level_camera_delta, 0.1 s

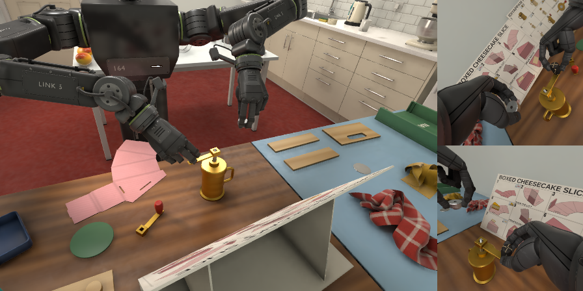R -43 355 441, 43 84 33, 64 -3 -76, 14, tips 13 27 105, 20 54 105, 6 52 105, -8 34 49, -18 34 44. L 78 297 508, 0 100 0, -15 0 99, 18, tips 13 -24 104, 20 -54 106, 5 -56 105, -9 -34 48, -18 -34 43. Base. Camera 1316, 4 59 80, 100 -7 0

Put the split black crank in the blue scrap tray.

R502476500498500506486t502517494i499493498m499492497r500501499l500501499 L501500500500500500485t502485495i499510497m499506498r500500500l500500500 B500500500
